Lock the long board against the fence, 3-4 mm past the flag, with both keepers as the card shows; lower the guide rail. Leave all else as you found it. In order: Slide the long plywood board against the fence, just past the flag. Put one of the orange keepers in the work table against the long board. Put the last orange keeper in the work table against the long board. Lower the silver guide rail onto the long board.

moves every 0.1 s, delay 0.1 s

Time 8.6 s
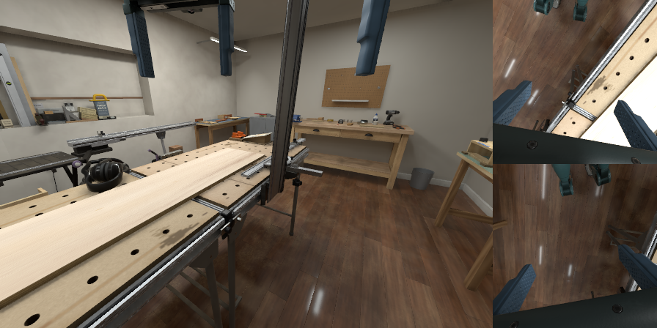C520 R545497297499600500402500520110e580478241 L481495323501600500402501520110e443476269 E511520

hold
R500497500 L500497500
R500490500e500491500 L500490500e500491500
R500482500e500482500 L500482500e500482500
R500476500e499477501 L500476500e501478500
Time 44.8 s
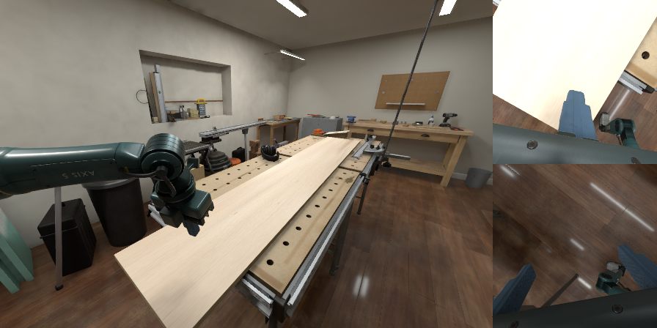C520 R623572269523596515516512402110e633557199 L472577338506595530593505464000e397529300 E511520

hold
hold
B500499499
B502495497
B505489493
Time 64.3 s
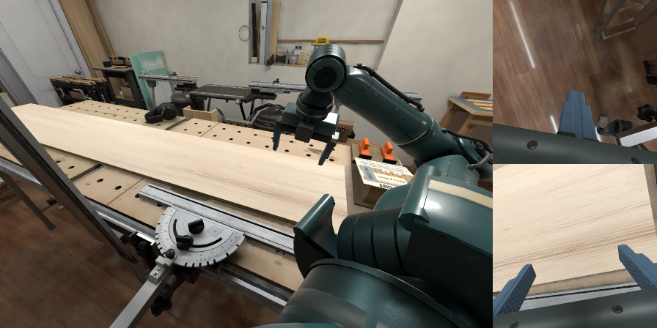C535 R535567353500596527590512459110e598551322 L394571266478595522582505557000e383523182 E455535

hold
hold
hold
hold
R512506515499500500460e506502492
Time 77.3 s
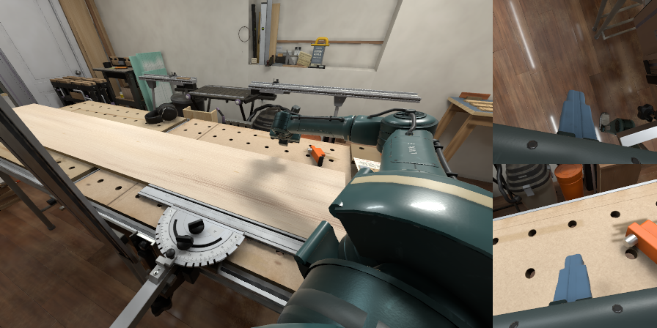C535 R548594426529565571593500462002e585544335 L394572266478595522582505557000e383523182 E455535

R522486486494492501500
R528494481492489502500
R531498479492487502500e532516465
R532499478492486501500
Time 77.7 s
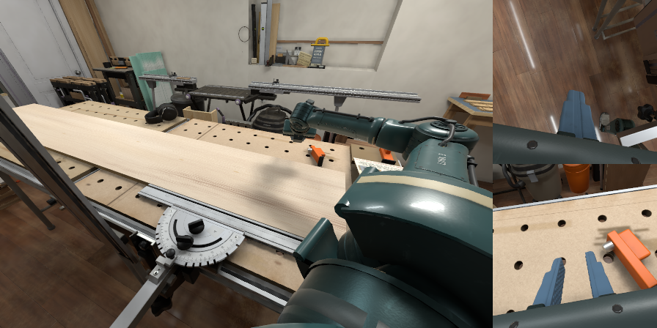C535 R559589419517572567597499476036e597548324 L394572266478595522582505557000e383523182 E455535

R531501478492486501500
R532501478492487502500
R532502478492487502500
R530502479492488501500e513511474
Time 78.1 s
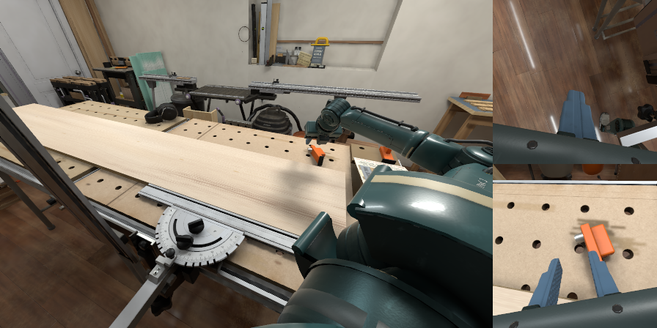C535 R572589409503580561600500496036e606553310 L394571266478595522582505557000e383523182 E455535

R519501487495492501500
hold
hold
hold
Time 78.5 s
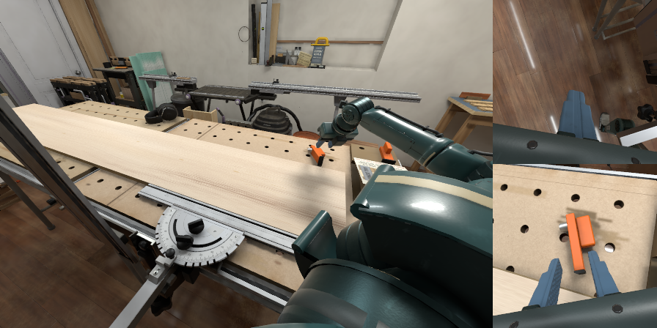C535 R577590406498582557600501503036e608555306 L394572266478595522582505557000e383523182 E455535

R501515503499500499500
R500530505
R500533506
R500527506
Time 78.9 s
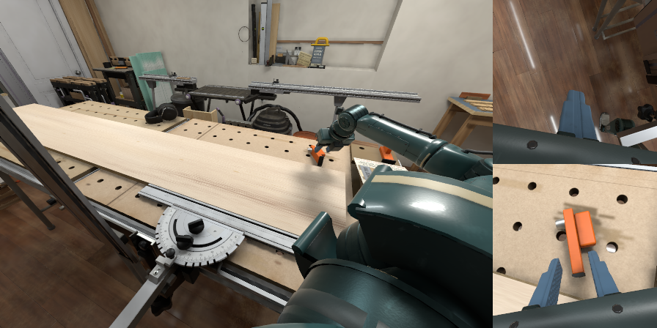C535 R577599408499583556600500503036e607554308 L394572266478595522582505557000e383523182 E455535

R500521506
R500518505e497503505
R499511503e498503503
hold
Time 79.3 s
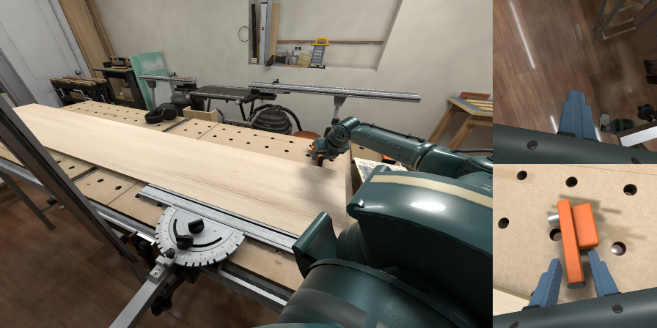C535 R577606410498583556600500503036e606554310 L394572266478595522582505557000e383523182 E455535

hold
R500500499500500500464
hold
hold
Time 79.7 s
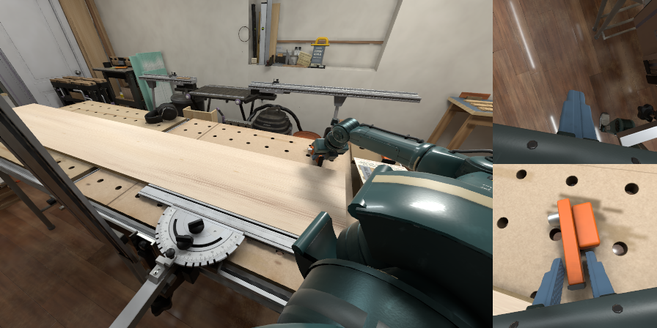C535 R577607410499583556600500503021e606554310 L394571266478595522582505557000e383523182 E455535

hold
hold
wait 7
R500487500
R498476501
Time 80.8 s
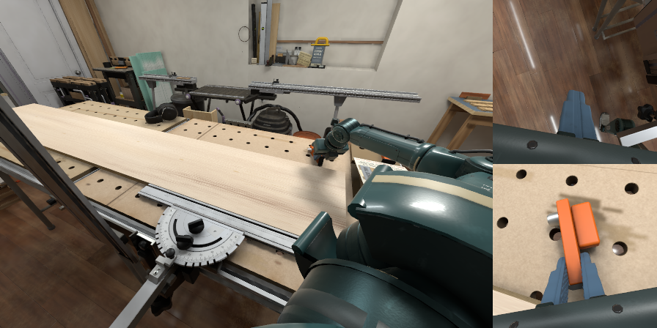C535 R577606410499583556600500503017e606554309 L394572266478595522582505557000e383523182 E455535

R491477502501505500500
R484485503501510500500
R477494505500514500500
R473500505500516499500
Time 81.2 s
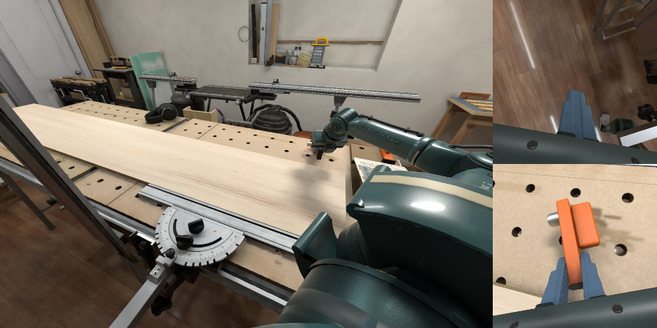C535 R573598411504582557600500493017e604552314 L394571266478595522582505557000e383523182 E455535

R471506505500517499500
R472509505500517500500
R476514504500515500500
R481517503501512500500
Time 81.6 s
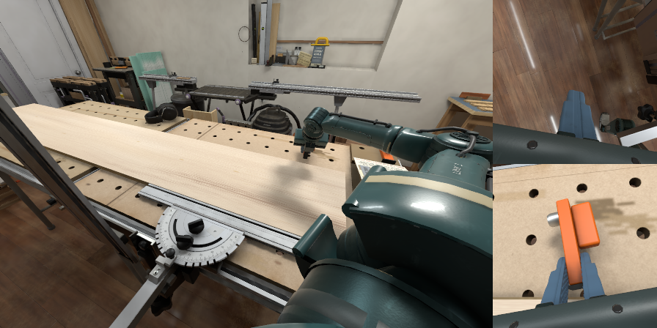C535 R561601413518583554595499469017e595547325 L394572266478595522582505557000e383523182 E455535

R490516501501507500500
R497511501
R500506500
hold
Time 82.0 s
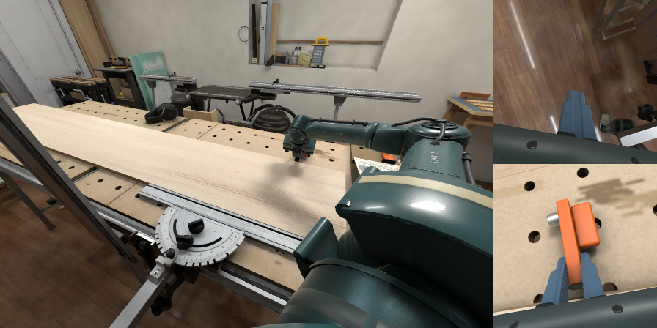C535 R557607414523582553592500461017e592546329 L394571266478595522582505557000e383523182 E455535

hold
R500502499499500500524
R500501499
hold
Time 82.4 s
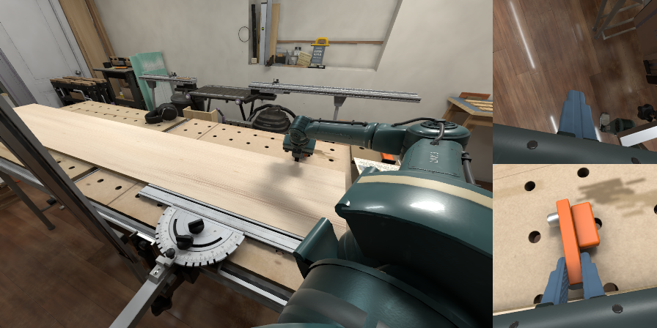C535 R557607414523582552592500461025e592546329 L394572266478595522582505557000e383523182 E455535

R500496500
R499482498
R498469495500500501540
R499469495499503503540
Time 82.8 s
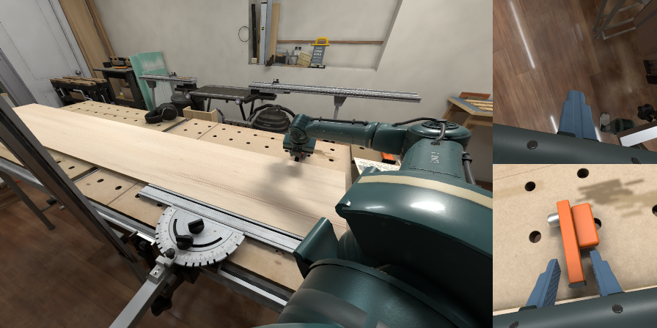C535 R557602413522582552592500461045e593546327 L394572266478595522582505557000e383523182 E455535

R501478497497506506537
R503489500495509510500
R505497501494511512500
R505500502494512513500
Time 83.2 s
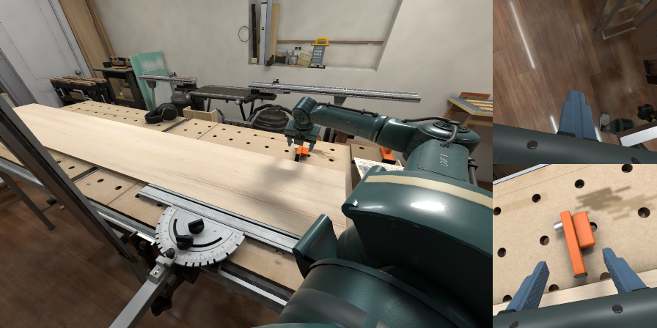C535 R557594412518587546587507452081e594546327 L394572266478595522582505557000e383523182 E455535

R504500502494513513500
R504499502494513513500
R505499502494512513500
R505499502494512513500
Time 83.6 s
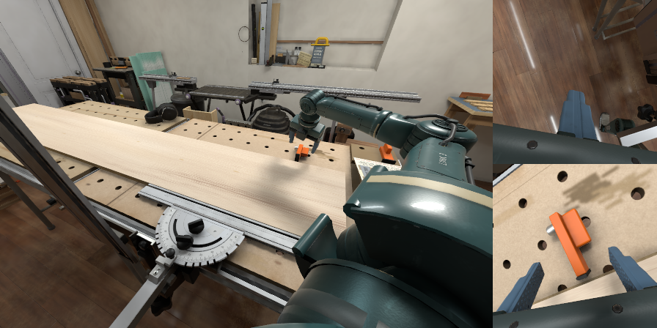C535 R559594413508593536574518436086e593545328 L394572266478595522582505557000e383523182 E455535

R504500502494512513500
R504500502494512513500
R505499502494512513500
R505499502494512513500
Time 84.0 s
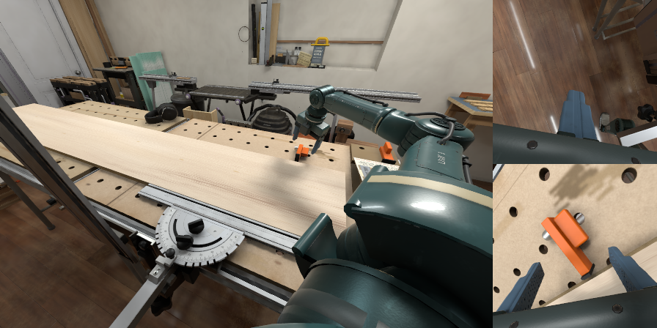C535 R561594414496596527557524422086e592545329 L394572266478595522582505557000e383523182 E455535

R504499503494512513500
R504499503494513513500
R504499503495513513500
R504499503495512513500
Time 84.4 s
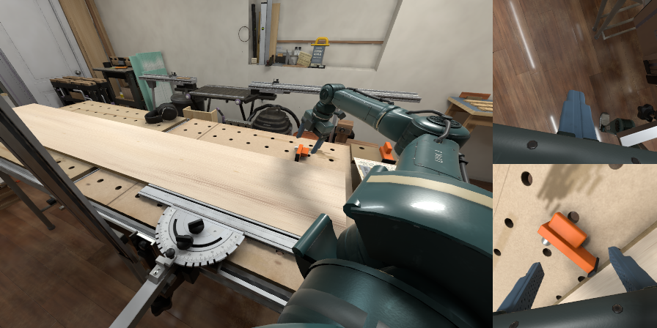C535 R563593415481596521537526411086e591544330 L394572266478595522582505557000e383523182 E455535

R504499503494512513500
R504499503494512513500
R504499503494512513500
R504499503494512513500
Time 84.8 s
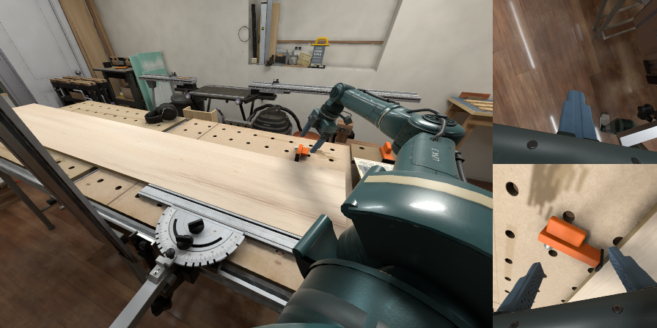C535 R565593416467593518515524404086e589544332 L394572266478595522582505557000e383523182 E455535

R504498503494512513500
R504499504494512513500
R504499504494512513500
R504499504494513513500
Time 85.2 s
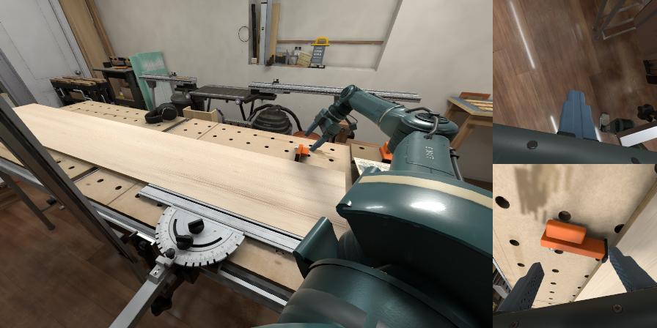C535 R566592418452586517494516401086e587544333 L394571266478595522582505557000e383523182 E455535

R505499504494513513500
R504498504494512513500
R504498504494512513500
R505498504494512513500
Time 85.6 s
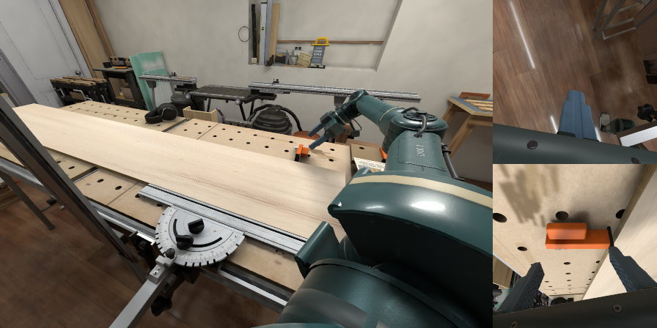C535 R568592419440577520473504404086e585545335 L394571266478595522582505557000e383523182 E455535

R505498504495511512500
R502499503497507508500
hold
hold
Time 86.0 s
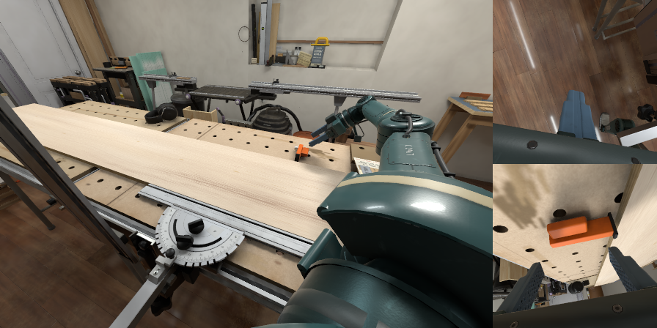C535 R570591421432570524461494408086e583546336 L394571266478595522582505557000e383523182 E455535

R501500500
hold
R500500500
hold
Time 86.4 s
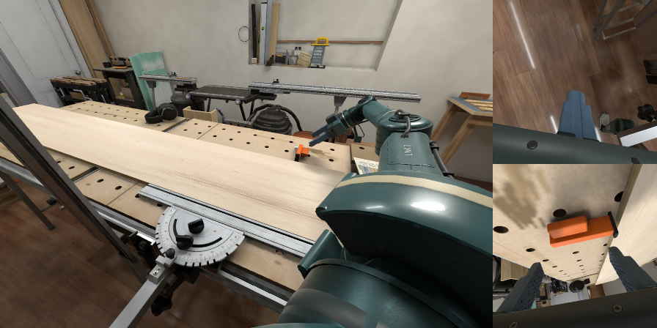C535 R570591421432570524461494408086e583546337 L394572266478595522582505557000e383523182 E455535

B501497500
B503493500
B503492500
hold
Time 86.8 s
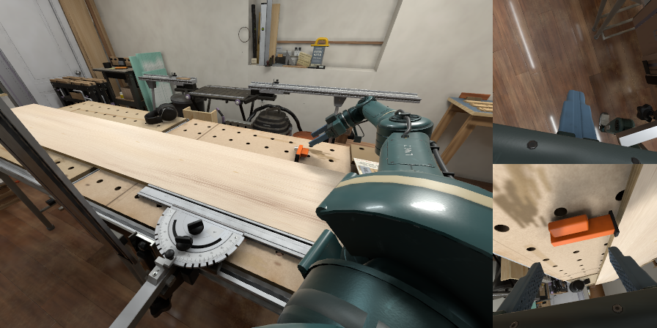C535 R570591421432570524461494408086e583546337 L394572266478595522582505557000e383523183 E455535

hold
hold
hold
hold
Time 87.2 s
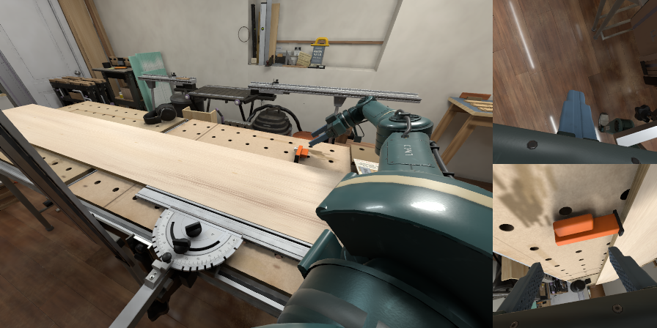C535 R570591421432570524461494408086e583546337 L394572266478595522582505557000e383523182 E455535

hold
hold
R497513499500499500500
R494526498
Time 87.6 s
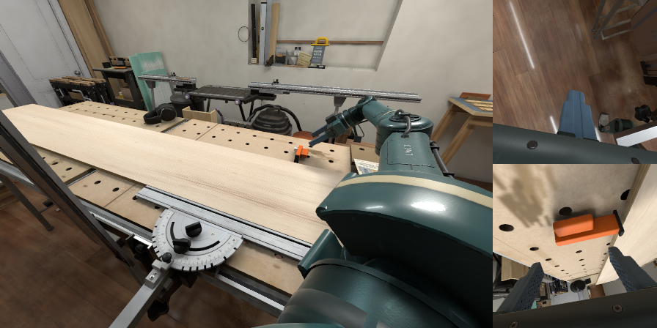C535 R570591421432570524461494408086e583546337 L394572266478595522582505557000e383523182 E455535

R492530498500499500500
R493525499501499500500
R492520500e496512503
R492516502500499500500
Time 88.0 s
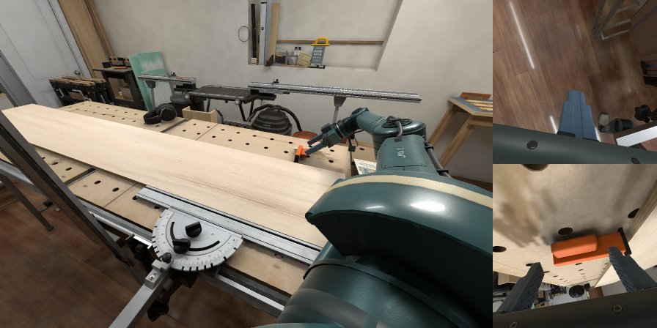C535 R566603420432569523463495407086e582550337 L394571266478595522582505557000e383523182 E455535

R496510501
hold
hold
R500500500500500500460
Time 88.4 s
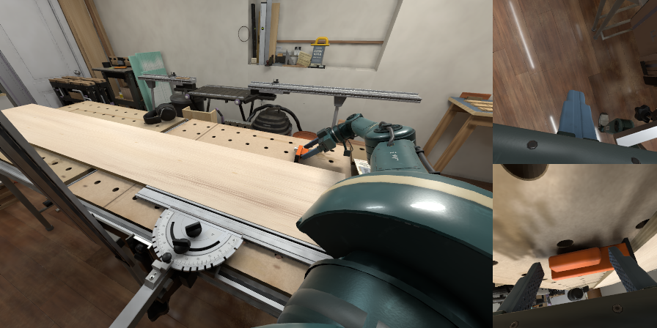C535 R565606420432569522464494407086e580552338 L394572266478595522582505557000e383523182 E455535

R500500500500500500460
R500500500500500500460
R500499500500501500460
R500500500500500500460
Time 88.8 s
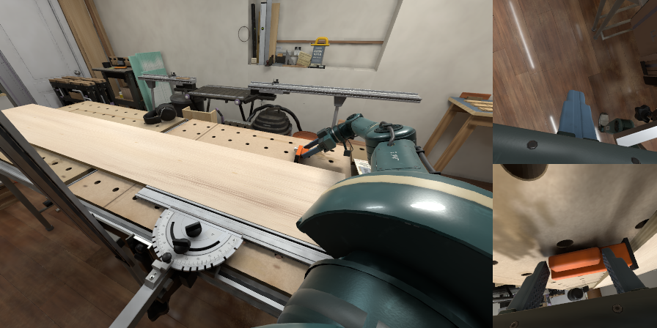C535 R565606420432569523463494407062e581552338 L394572266478595522582505557000e383523182 E455535

R500500500500500500490
R499500500500500500490
R500500500500500500490
hold
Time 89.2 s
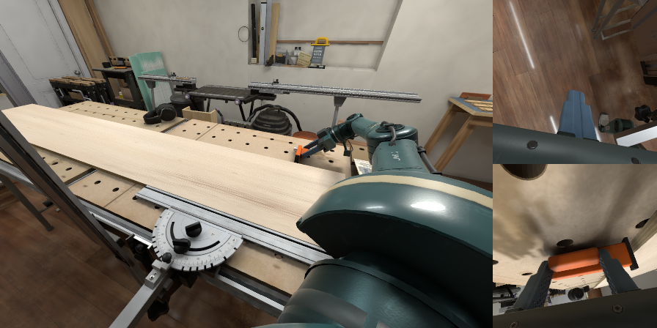C535 R565606420432570523463494407061e581552338 L394572266478595522582505557000e383523182 E455535

hold
hold
hold
R500487500
R501476499499500499500
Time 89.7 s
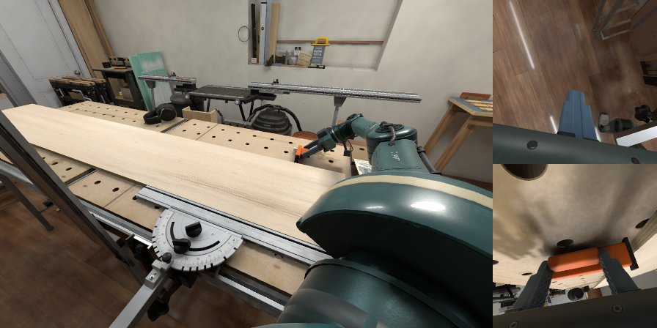C535 R565605420432570523463494407061e581551337 L394572266478595522582505557000e383523182 E455535

R503476497498500495500
R505485495496500490500
R507494494495500486500
R509498493494500484500
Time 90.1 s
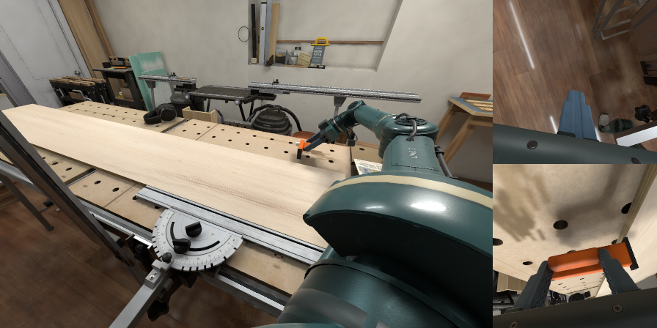C535 R567598418442579519463494407061e585546335 L394572266478595522582505557000e383523182 E455535

R510499492494499483500
R509498492493499483500
R509499493493500482500
R510499493494500482500
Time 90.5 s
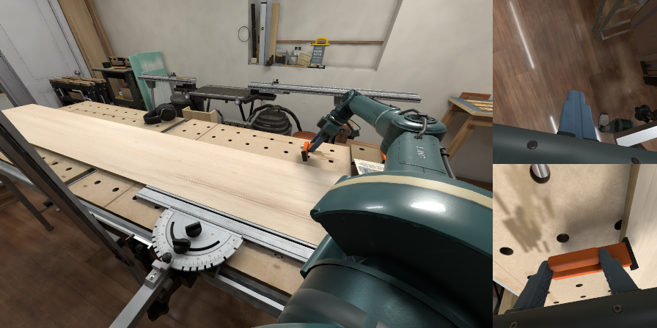C535 R571597415464593510462495408061e585545335 L394572266478595522582505557000e383523182 E455535

R510498493494499483500
R510498493493500483500
R510499494493500483500
R511498494494499483500
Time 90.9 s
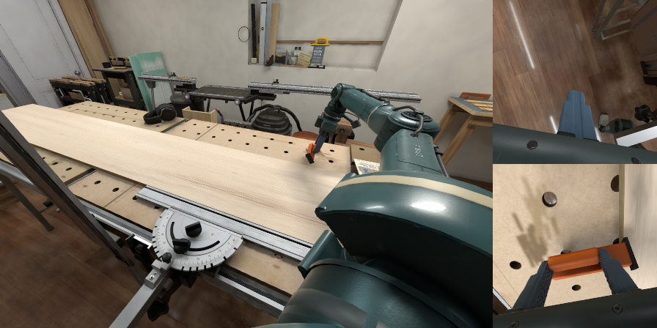C535 R575597412488599501461496408061e582544337 L394572266478595522582505557000e383523182 E455535

R511498494494499482500
R511498494494500482500
R511498495493500483500
R511498495493500483500
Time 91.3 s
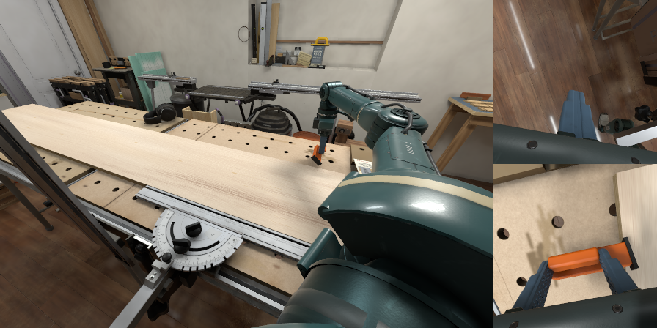C535 R580596410513599491461497408061e578544340 L394572266478595522582505557000e383523182 E455535

R511499495494500482500
R511498496494500482500
R512498496493499483500
R511498496493499483500
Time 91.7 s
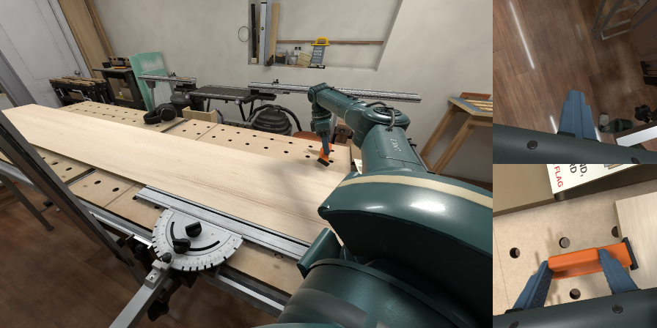C535 R585595408538591482461498408061e572544343 L394572266478595522582505557000e383523182 E455535

R511498496494500482500
R510497497494500483500
R510501497494500484500
R508506497495500487500
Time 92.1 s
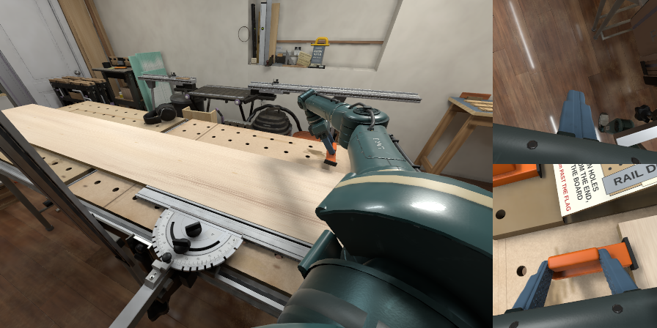C535 R589595407559577475461500408061e564546346 L394572266478595522582505557000e383523182 E455535

R504505498497500492500
hold
R500500500
hold
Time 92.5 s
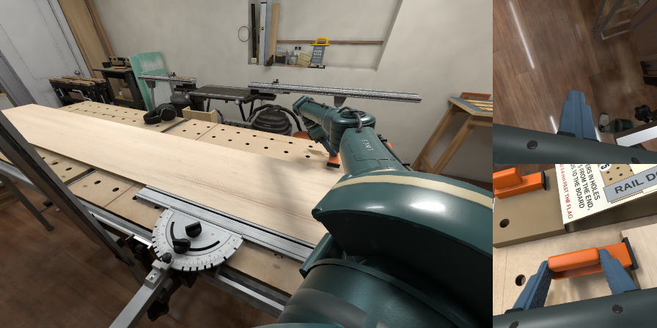C535 R590596406564572473461500408061e562547347 L394572266478595522582505557000e383523182 E455535

hold
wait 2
R499503499
R499507498
R499508498
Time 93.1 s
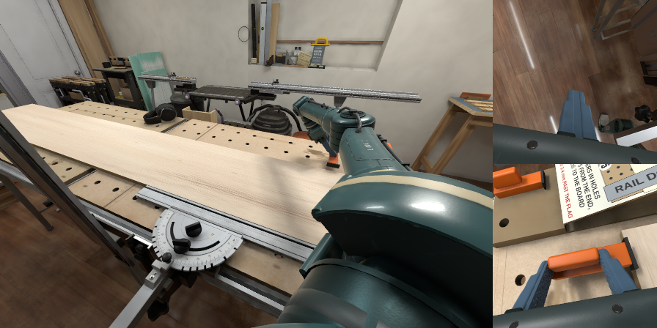C535 R590597406564572473461500408061e562548347 L394572266478595522582505557000e383523182 E455535

R499507499
R500507500
R500507500
hold
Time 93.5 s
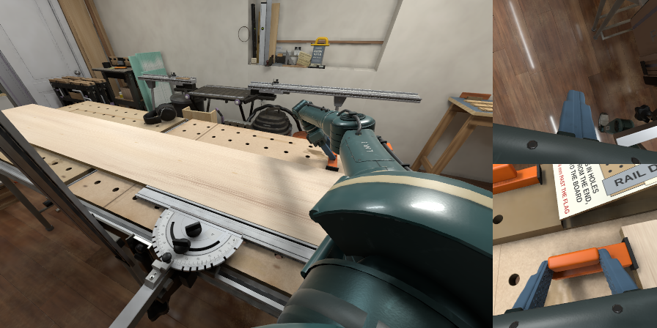C535 R590600406564572473461500408061e562549347 L394572266478595522582505557000e383523182 E455535

hold
hold
R500503500
R500507500
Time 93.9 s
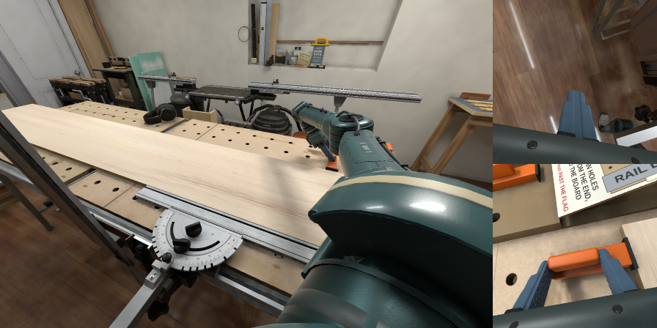C535 R590602406564572473461500408061e562550347 L394572266478595522582505557000e383523182 E455535

R500508501
R500507501
R500505501
hold
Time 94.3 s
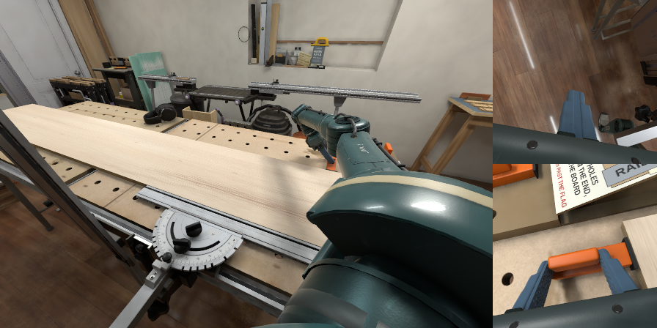C535 R590604406564572473461501408061e561551347 L394572266478595522582505557000e383523183 E455535

hold
R500502501499499500525
R500500501
hold
R500495499
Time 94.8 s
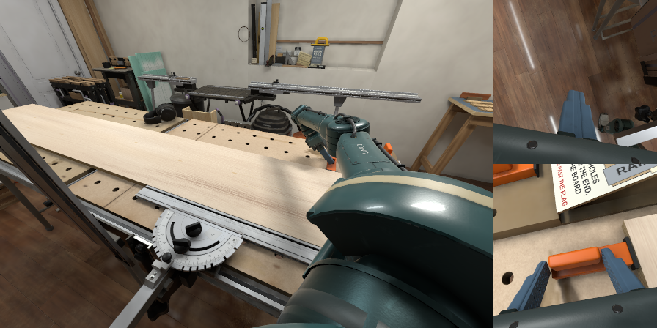C535 R590604406564572473461500408078e561551347 L394572266478595522582505557000e383523182 E455535

R498484501
R497473503500499500464
R504473503500494500500e517482495
R514479501501487499500e533484488
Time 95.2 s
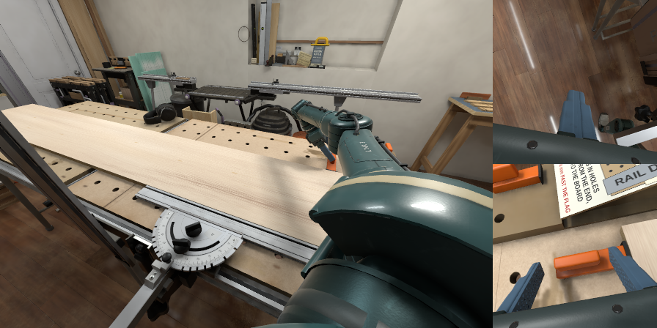C535 R589596407565572474463500407080e564546346 L394572266478595522582505557000e383523182 E455535

R522486500500484499500
R524489501500483499500
R524490502501482499500
R524489501501482499500
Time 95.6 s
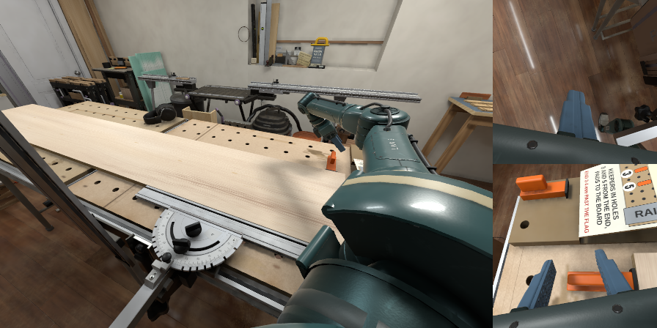C535 R598590407570571490486501401050e580544339 L394572266478595522582505557000e383523182 E455535

R524489501501482499500
R523490501500482498500
R523490501500482498500
R523491501501482499500
